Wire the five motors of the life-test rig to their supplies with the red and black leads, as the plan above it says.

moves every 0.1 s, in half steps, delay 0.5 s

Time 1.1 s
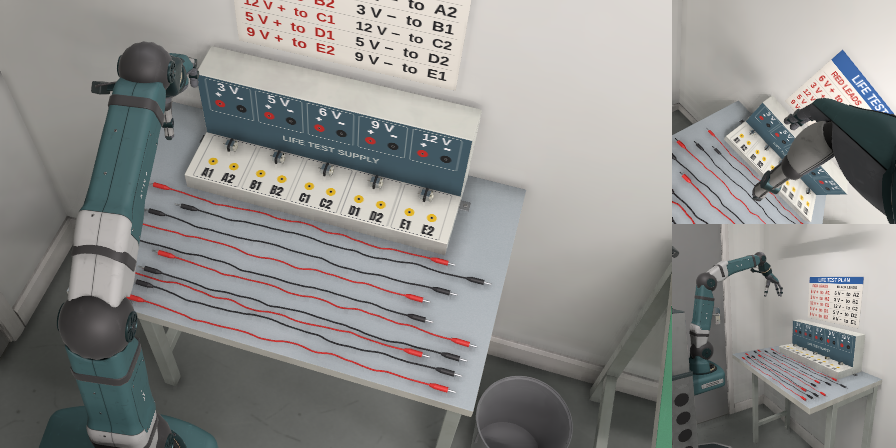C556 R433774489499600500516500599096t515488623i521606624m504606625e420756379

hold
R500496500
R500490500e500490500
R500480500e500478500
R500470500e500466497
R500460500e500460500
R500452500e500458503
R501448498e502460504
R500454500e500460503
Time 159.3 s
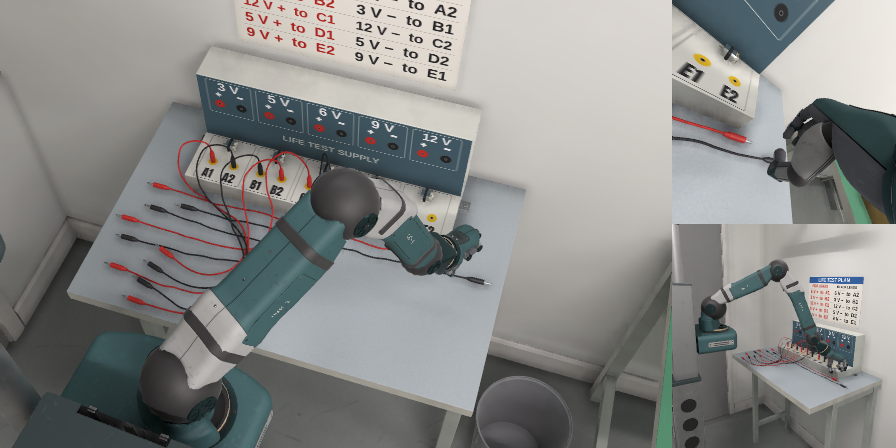C556 R563866468520598500565487574011t517529606i518565608m506544574e501742416

R501524498
R502512501
hold
R497502500
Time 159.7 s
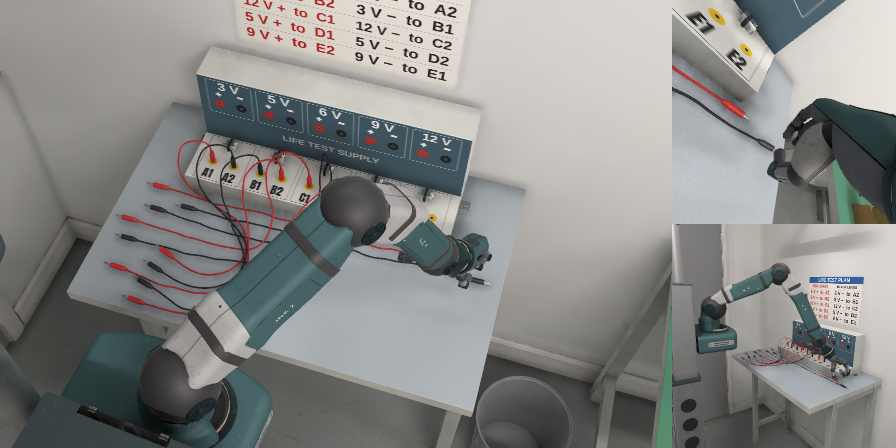C556 R568871463524596486555498583011t517529606i518565608m506544574e505746416

hold
R500500500
hold
hold
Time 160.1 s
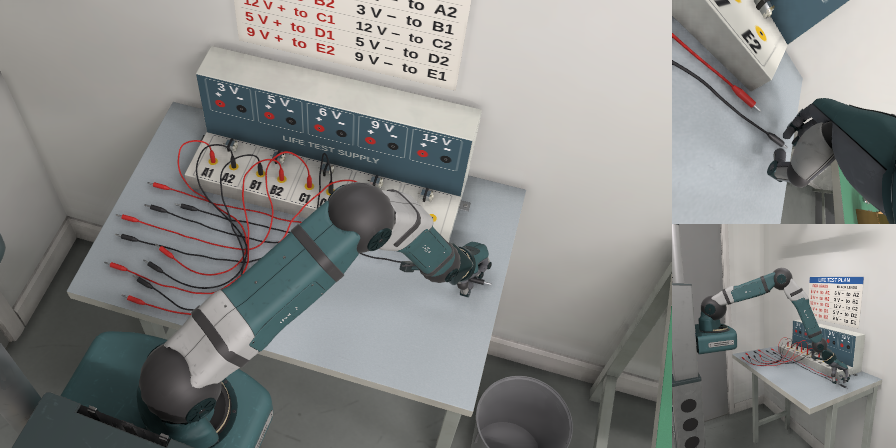C556 R569877462525596484553500585011t517529606i518565608m506544574e507751417

hold
R506512509
R509524517
R509524514
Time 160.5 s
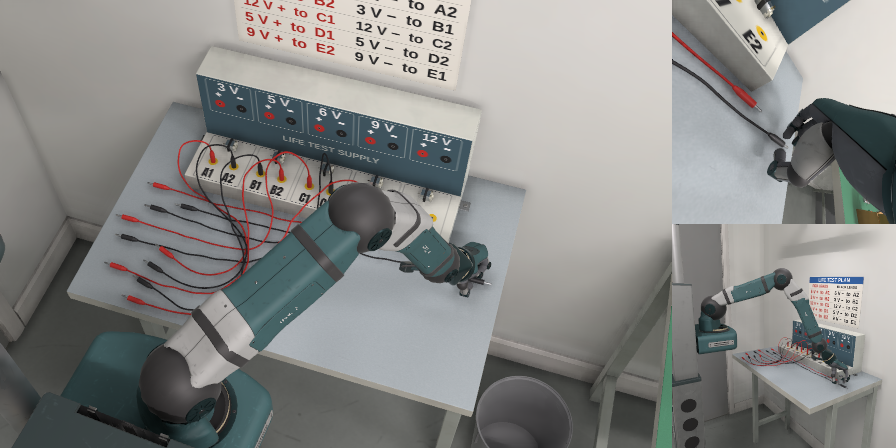C556 R569877462525596484553500585011t517529606i518565608m506544574e507751417

R504518508500500500500t500505500i500495500
R500512503
R500508500i500495500
R498508499i500495500
Rt500501500
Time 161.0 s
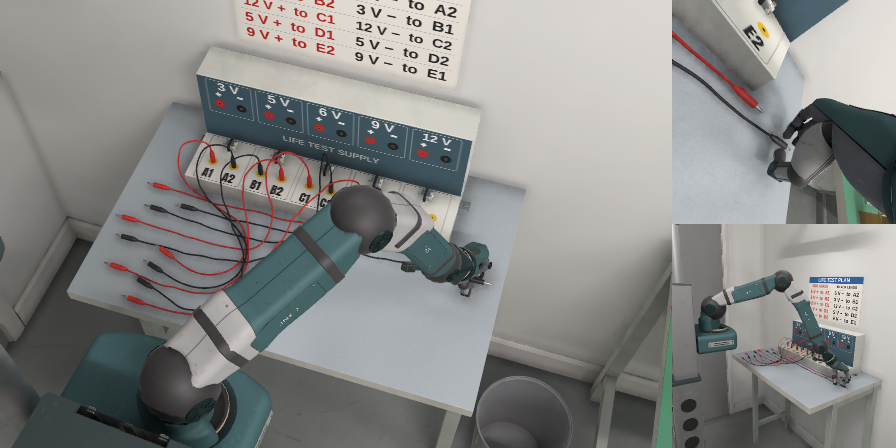C556 R570880464525596484553500585011t517529606i518565608m506544574e507754418

Rt500501500i500496501
Rt500502500i500498501
R498508496t501503498i501496498m500500499
Rt502509494i502491494m500500497
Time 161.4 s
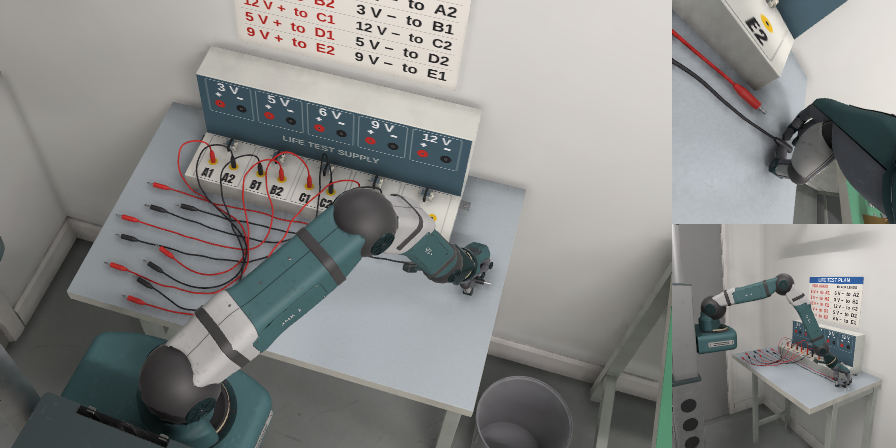C556 R571882465525596485553500585005t517533606i518561608m506544574e508756419

Rt502514491i503486491
Rt501512493i502487493m500500497
Rt501513494i503486493m500500497
Rm500500497
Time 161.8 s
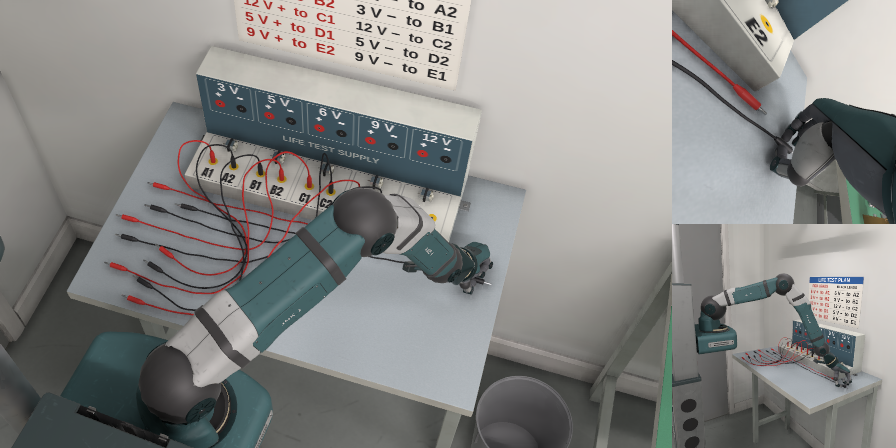C556 R571882466525596485553500585002t517534607i518558608m506544574e508756419

Rm500500497
Rm500500497
hold
Rm500500497
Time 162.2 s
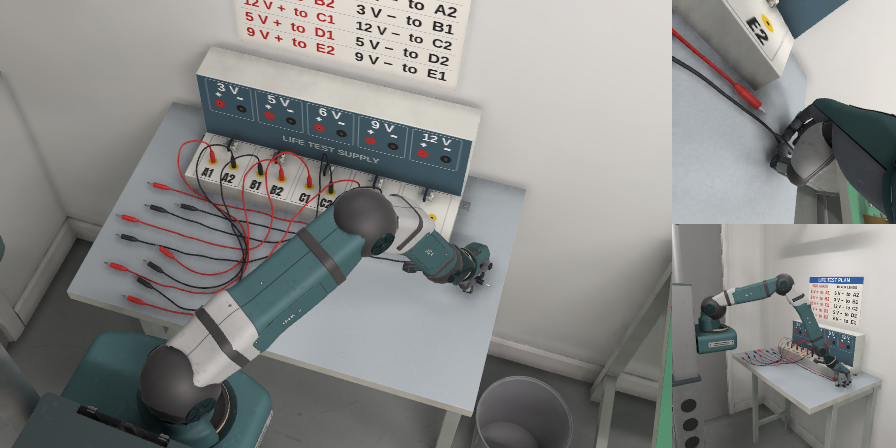C556 R571882466525596485553499585000t519537604i520557606m506544571e508757419

hold
hold
Rm500501498
hold
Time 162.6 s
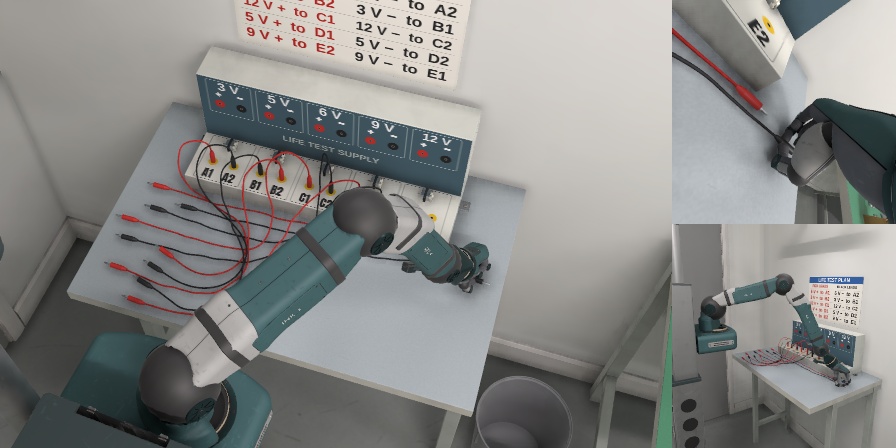C556 R570882466525596485553500585000t518537604i519557607m507544567e508756419

hold
hold
R501498496
R502488497
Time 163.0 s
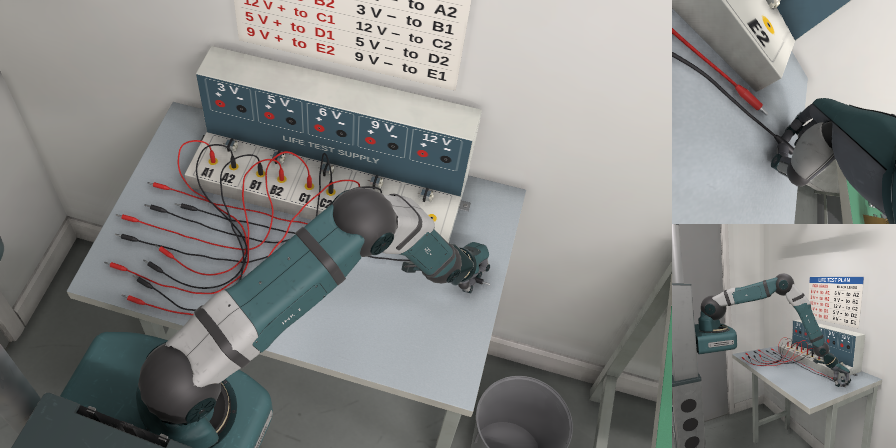C556 R570882466525596485553500585000t518537605i519556606m507544565e508756419

R504470498t501510495
R501452498503502500500t501506497i502491495m500501499
R495434504509508502500t500503499i501494497
R487426510516514502500
R482438517522518501500
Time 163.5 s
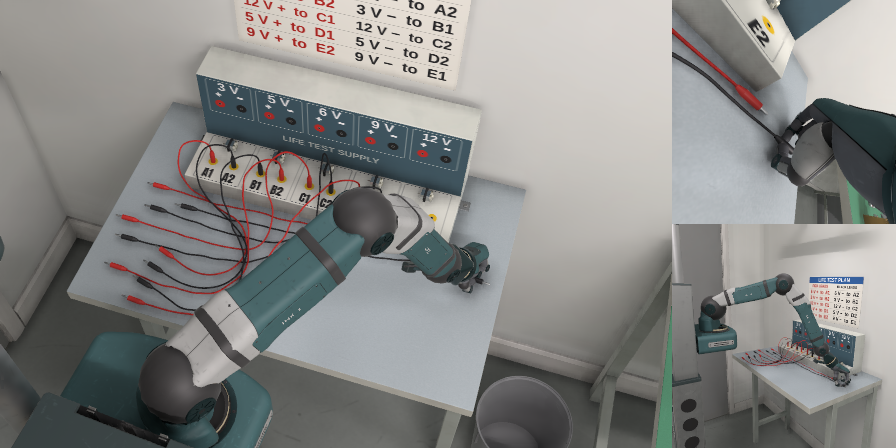C556 R570882465525596485553500585000t518537605i519556607m507545563e508756419

R479460517526520502500t501506497i502493495m500499500
R481478518529520505500i501494496
R481486518529520505500t501505498
R480490520531520506500
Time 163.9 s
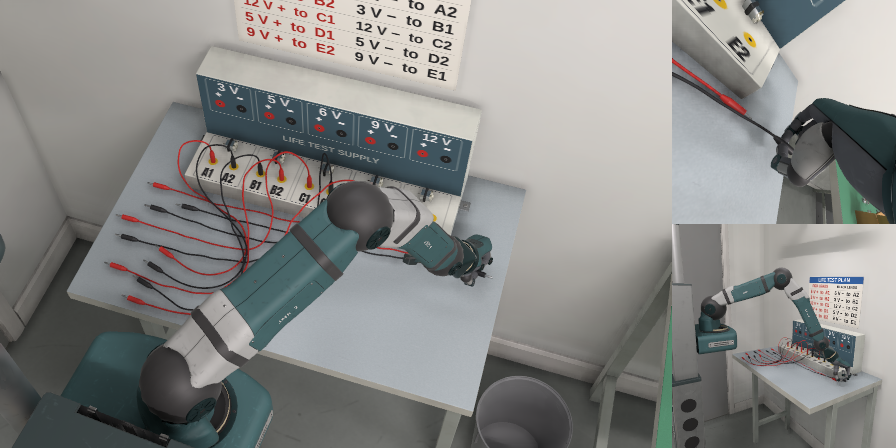C556 R570873466524596487555498583000t518536605i519556607m507546562e505749417

R480492520531518506500
R481492518531518506500
R481492518531518506500
R481494518532516507500
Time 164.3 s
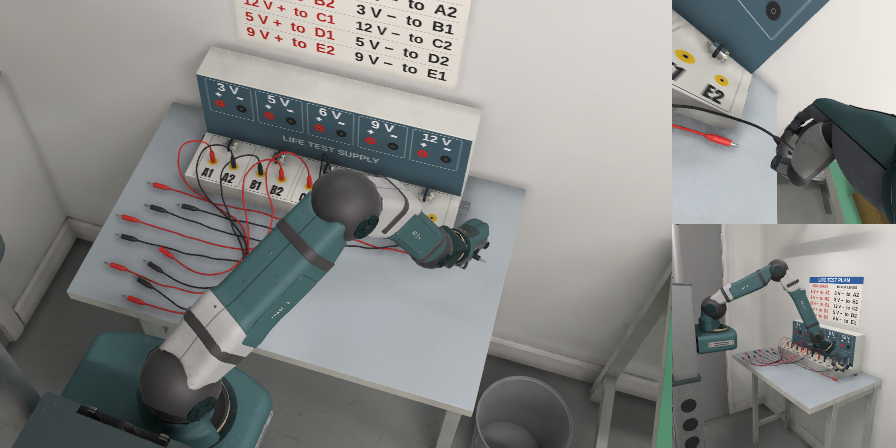C556 R566863470522598502567484573000t518536605i519556607m507545562e501741416

R480494520532514507500
R480494520531514509500
R481494518533514510500
R481496518533512510500
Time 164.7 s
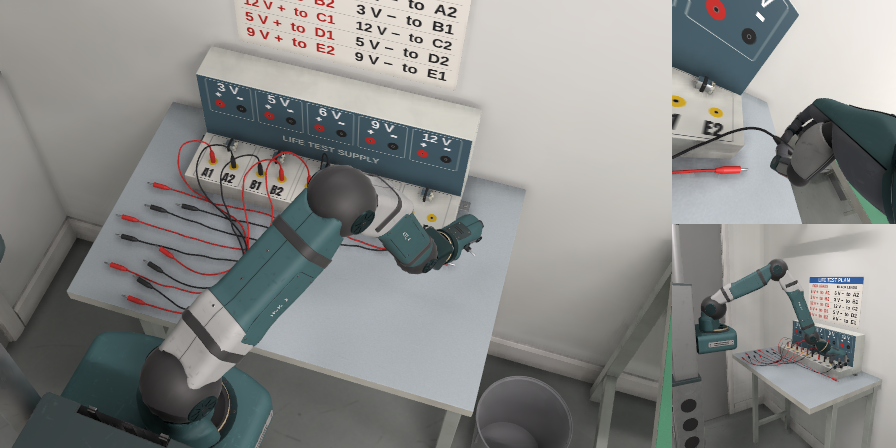C556 R562860475519596521577472557000t518536606i519556607m507545562e500741417

R478496519533510510500
R478496519533510510500
R480494520534510511500
R480496520534508511500
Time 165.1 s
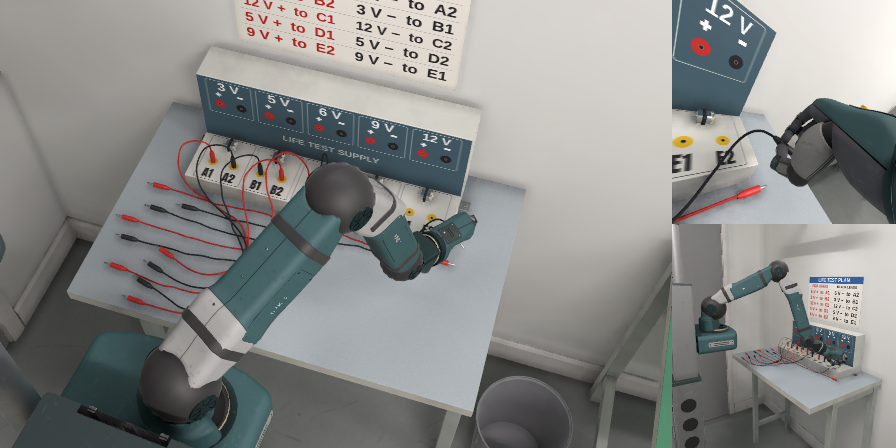C556 R558859479518589542584465540000t518536606i519556607m507545562e499742419

R480496520534506511500
R481496518533506513500
R483496519533506513500
R481496521535504514500
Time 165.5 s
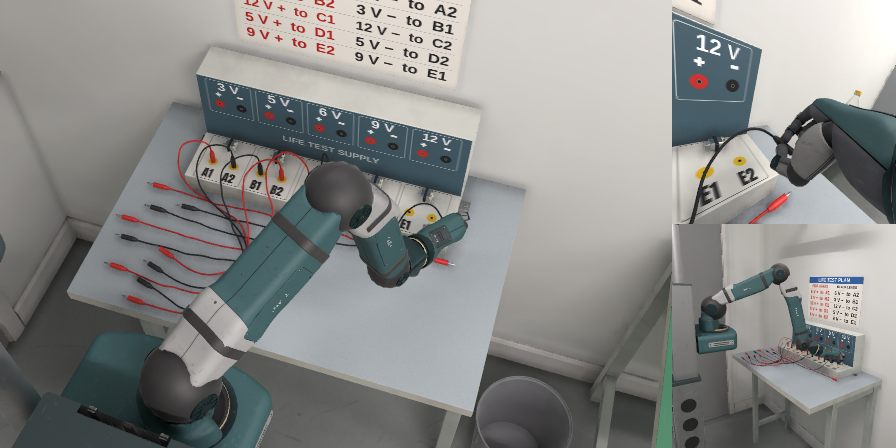C556 R553857484516578561590463524000t518536606i519556607m507545562e499746422

R480496520535502514500i502493496
R481498518533502513500i501494496
R481496518533500515500
R481496521533500515500t500504498
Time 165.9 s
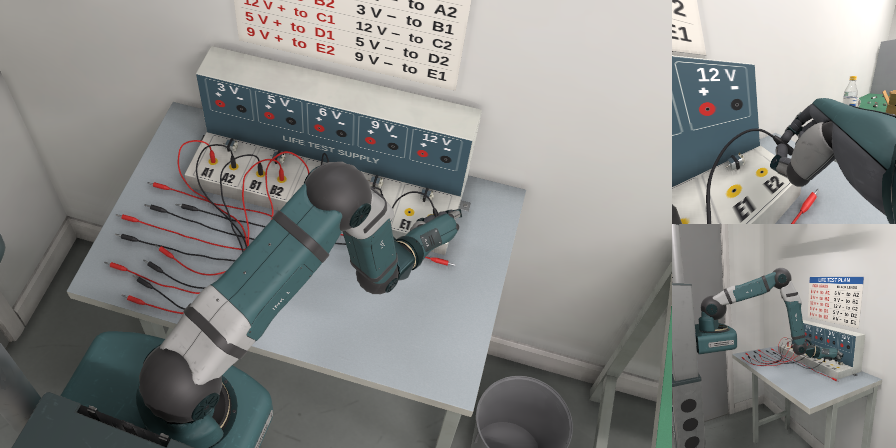C556 R549855490513559580594468508000t518536606i519556607m507545562e499752426

R483498519533498515500
R483500519533498515500
R481502521531496516500
R483506519529496515500
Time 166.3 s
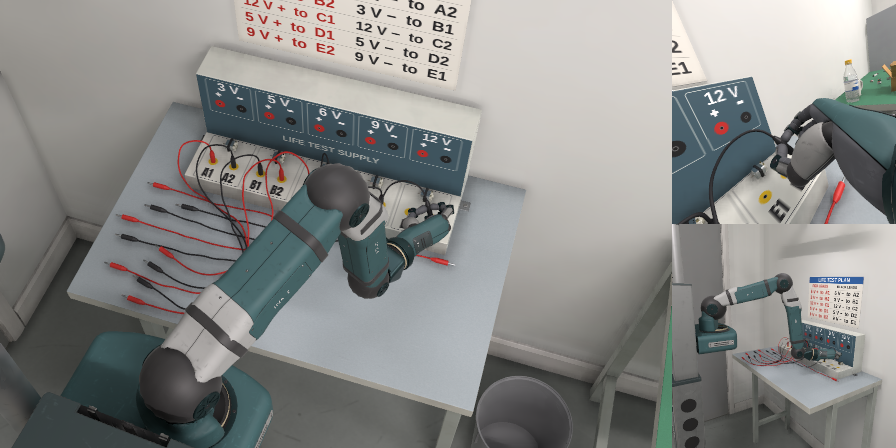C556 R545854494510541591597475500000t518536606i519556607m507545562e498756429

R485510516527496513500
R487520513522496511500
R491530508517498508500
R495530504509498504500
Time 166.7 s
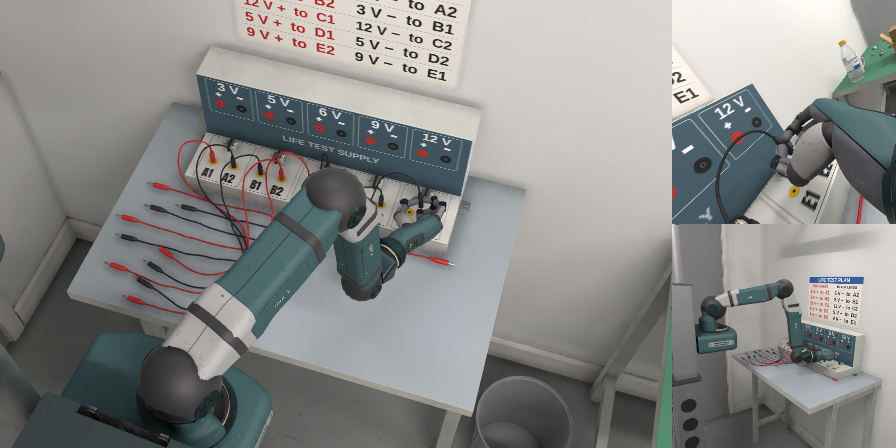C556 R541852498506518598599487496000t518535605i519556607m507545562e497763433

R499524502
R501512498
R501504498
hold
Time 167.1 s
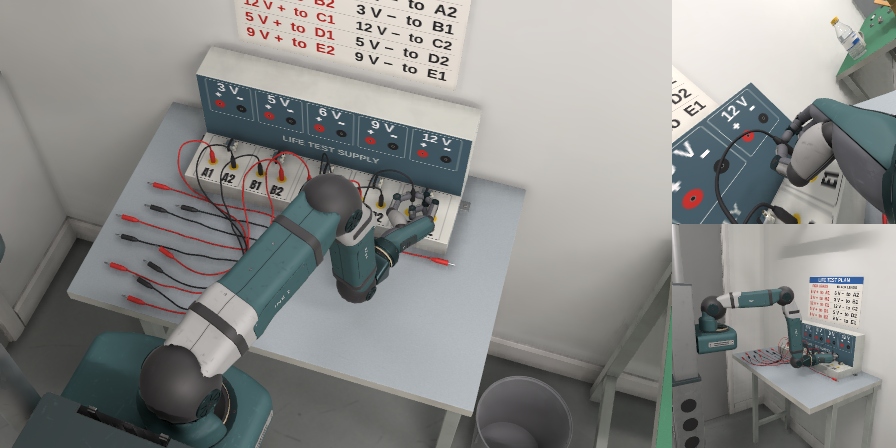C556 R538854502502499600600498498000t518535605i519556607m507545562e496772436

hold
hold
R502508501492500501500
R503514502485500503500
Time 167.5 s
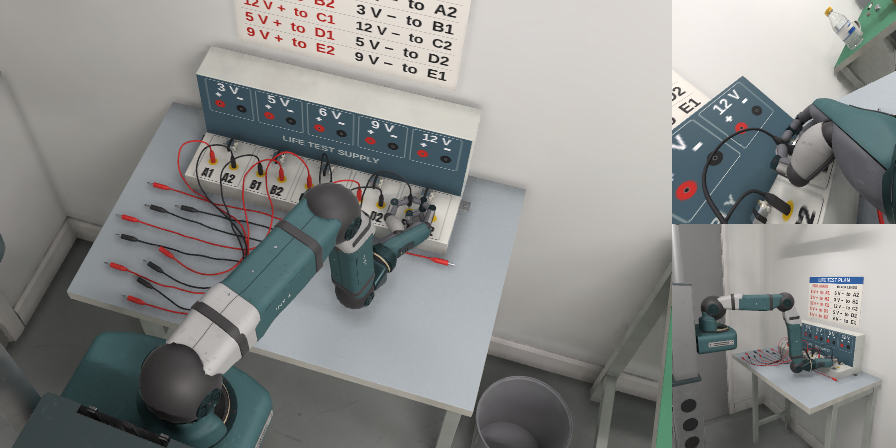C556 R537859503502495600600500498000t518535605i519556607m507545562e496778437

R502514501
R500512500
R500510500
R502506501497500500500
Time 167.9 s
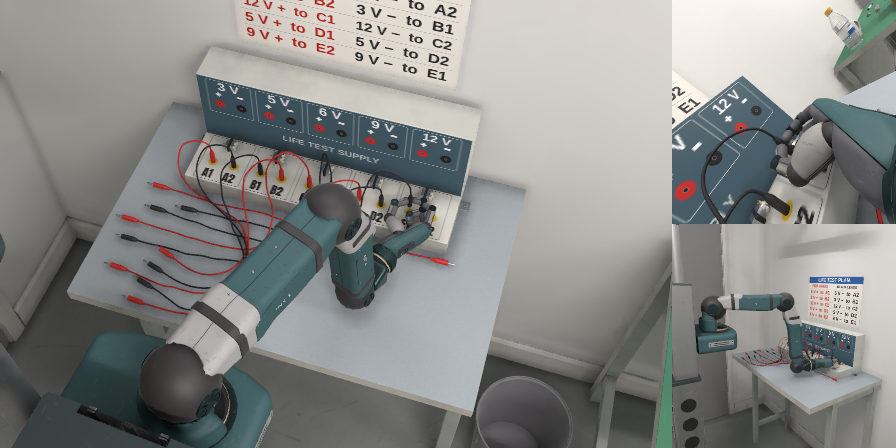C556 R537859503502495600600500498000t518535605i519556607m507545562e496778437

R501506498
R500504497496500499500
hold
R500500500497500500500
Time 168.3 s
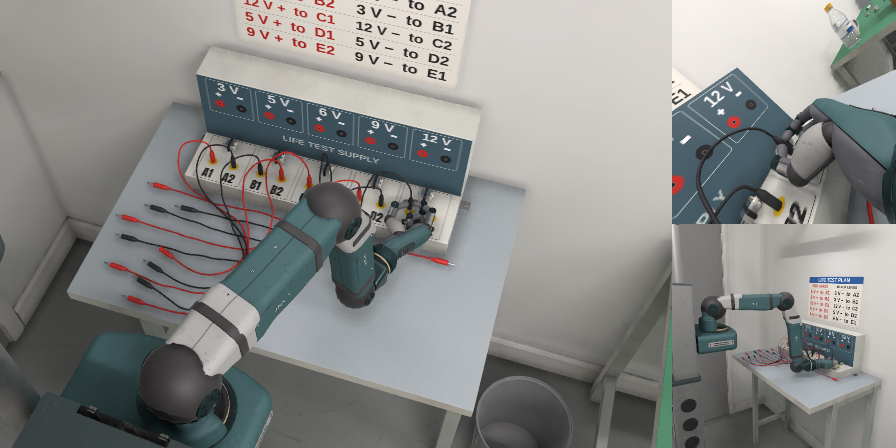C556 R537862503502502600600501498000t518535605i519556607m507545562e496778437

Rt500505498i502493495
Rt500504499
hold
R500500500
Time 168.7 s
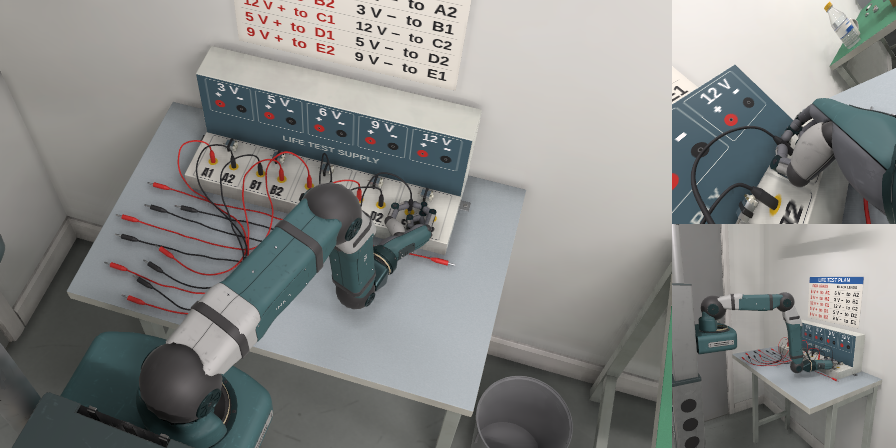C556 R538863503502504600600501498000t518535605i519556607m507545562e496778437

Ri500494496
hold
hold
R498504499490500500500t500507497i501492495
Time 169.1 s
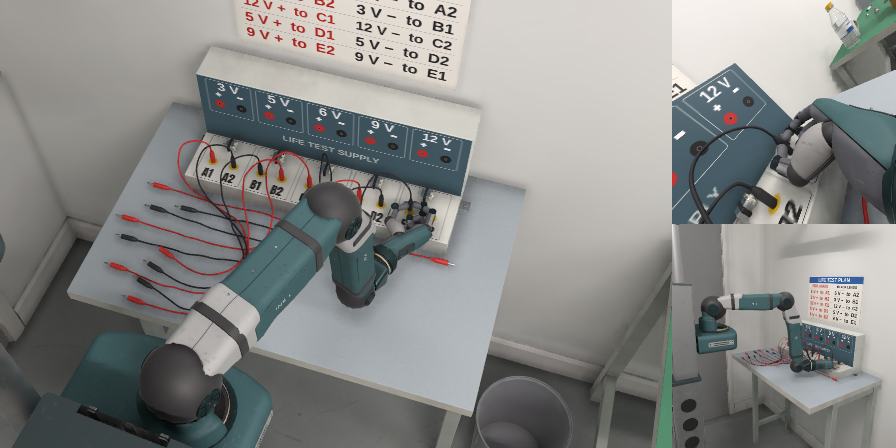C556 R537864503502505600600501498000t518535605i520556607m507545562e496777437

R498506499480500500500t501509496i502491494
R500508497476498499500t501508497
R500510497477498497500t500506498i501493496
R498506499486498499500t500502500i500498499
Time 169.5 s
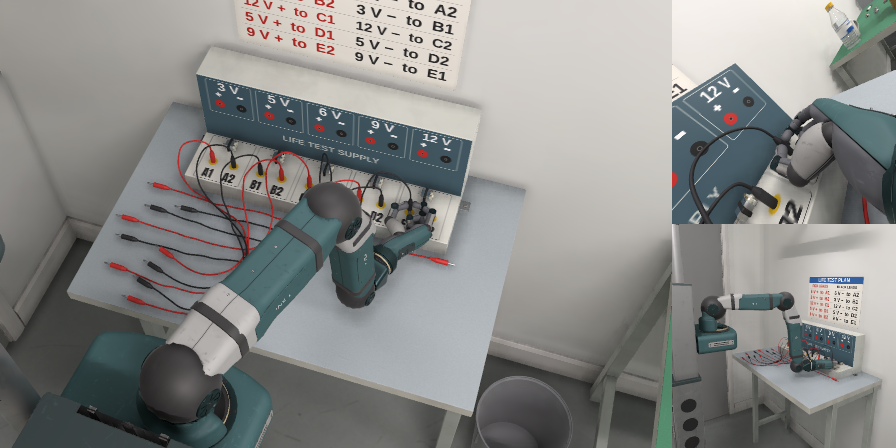C556 R538863503502505600600501498000t518535606i519556607m507545562e496777437

R498498499t500499500i500501500
R500484503t500496501i500503499
R502472504t500495500i500504499
R502476504
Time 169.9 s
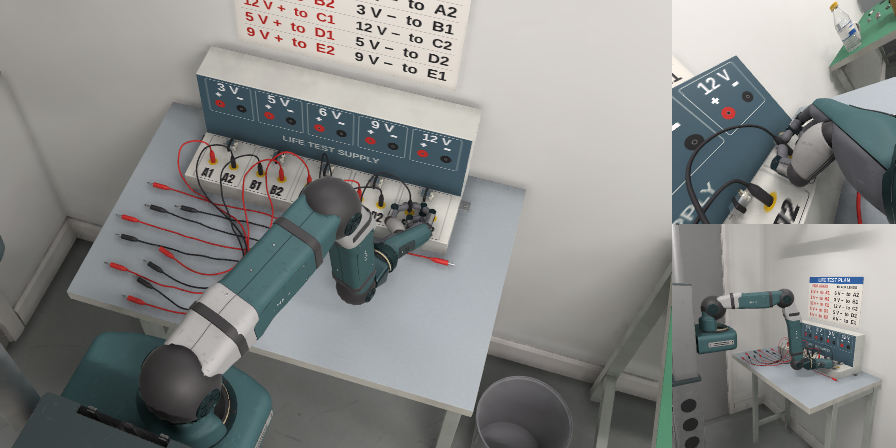C556 R537865503501516599600501499000t518535606i519556607m507545562e496773436

Rt500505500i500497502m500499512
Rt500505500i500497501
R500502500i500496501
Rt500503500i500495500
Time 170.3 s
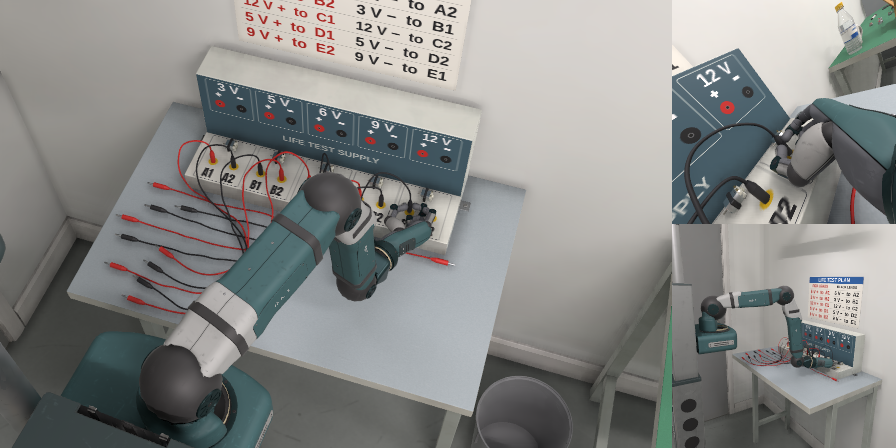C556 R537863503501523597600500499004t518533606i519558607m507545562e496768436

R500502500
R500506500t500499500i500499500
R500510500t500503497i501495497m500500499
R500514500t501510493i502490493m500500497
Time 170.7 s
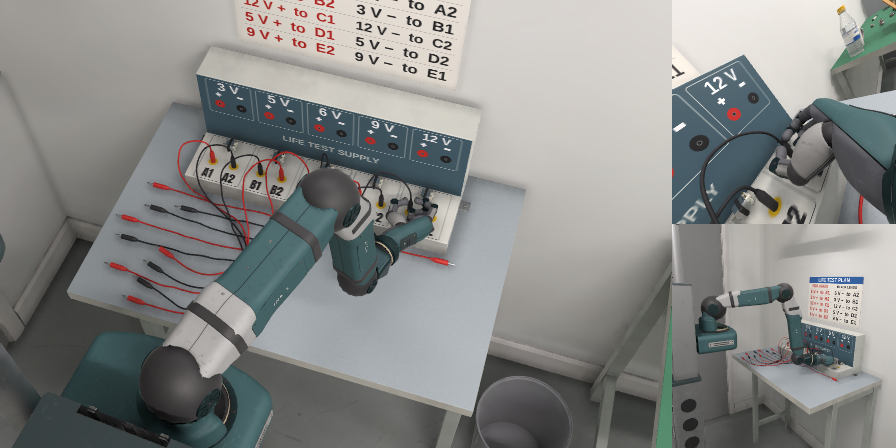C556 R538861504501523597600500499001t518534607i518558608m507543571e495767436

R500516500t502516490i504485489
R500522500m500500497
R500524500t501516491i504484489m500500497
Rm500500497
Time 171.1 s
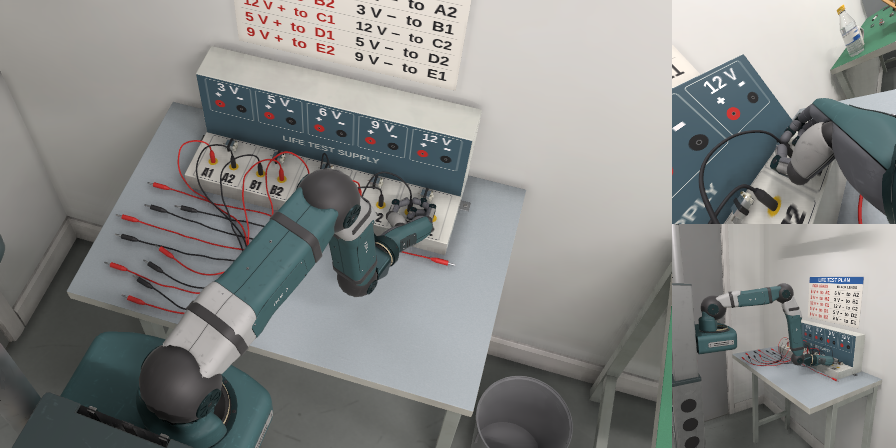C556 R538862503501522597600500499000t518536607i519555609m507544574e496768436

Ri503484490
Rt500510496i502490494m499500500
R500512497t499500500i500502499m500499503
R498508499t497492502i498511501m500500506
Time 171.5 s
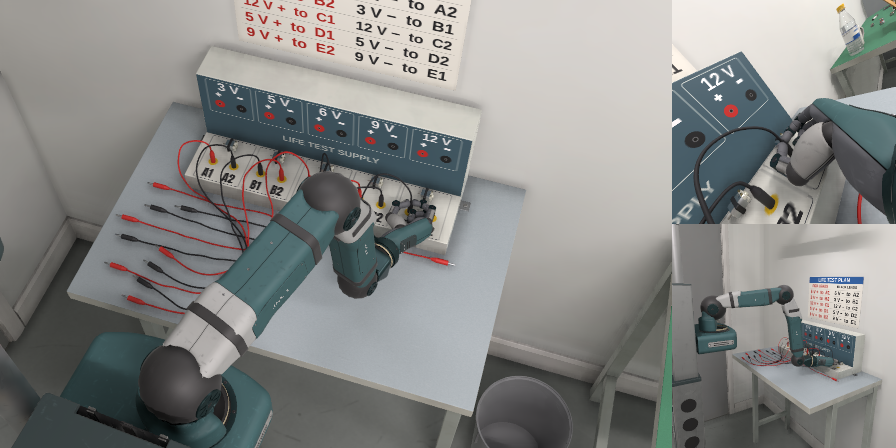C556 R538864504501522598600500499000t519537604i519554607m507544571e496770436

R498502499t497493501i497512501
R499492502t498492502i498511501
R500486500t499496501i499504500
Rt500498500
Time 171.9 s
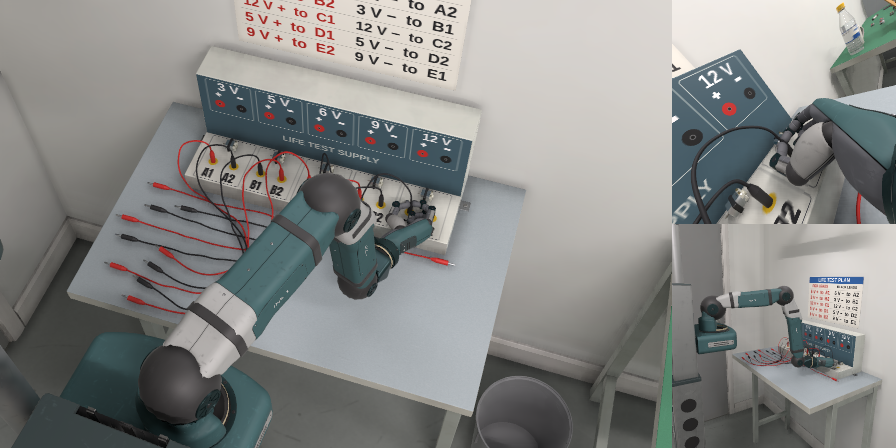C556 R538864504501522598600500499000t520537604i520554607m507544568e496770436

R500498500i500499500
hold
hold
R500500500
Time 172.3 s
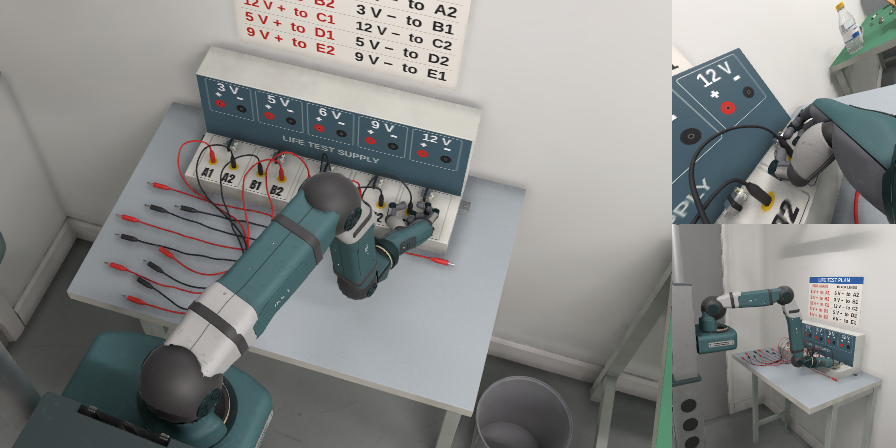C556 R538864504501523597600500499012t517528606i517567608m507544574e496769436

hold
hold
R500494500
R501490498t500505500i500495500
hold
